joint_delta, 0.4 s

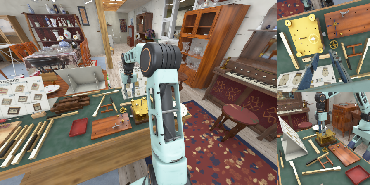R joints 17 29 17 81 -8 71 0, 572 -49 162, 0 1 -100, 0 100 1, 42. Torso joints 229. Base. Camera 1 102 602, 76 -30 -58, -37 -93 0

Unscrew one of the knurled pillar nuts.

R511510492526495465488501 B500500500
